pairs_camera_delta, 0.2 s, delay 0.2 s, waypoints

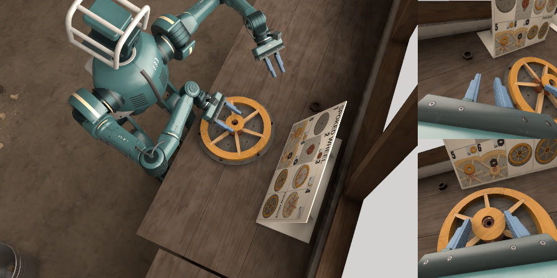R 96 -70 1362, 81 51 30, -40 85 -35, 70. L 266 -260 1365, 44 86 25, -87 48 -11, 28. Base. Camera 2081, -12 -43 -90

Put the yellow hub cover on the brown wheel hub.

R: position x=+1 y=+3 z=+7 rotation rx=+0.1 ry=+0.0 rz=+0.4 grip=-9 | L: position x=+0 y=+0 z=+0 | base forward=+0 left=+0 turn_left=+0.0
